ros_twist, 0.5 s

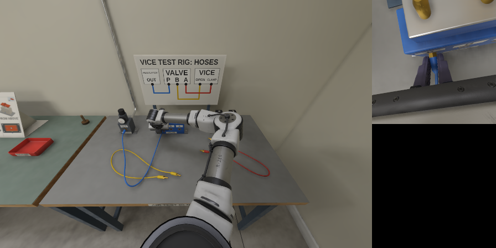R 859 159 57, 50 1 -87, 2 -100 0, 14. Base. Head 0 40. Camera 255 0 622, 76 0 -64, 0 -100 0

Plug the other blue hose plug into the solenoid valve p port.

twist: {linear: {x: 0.002, y: 0.002, z: 0.001}, angular: {x: 0.01, y: -0.01, z: 0.01}}
gripper: {position: 0.028}
cmd_vel: {linear: {x: 0.000, y: 0.000}, angular: {z: 0.000}}
head: {pan: 0.00, tilt: 0.00}
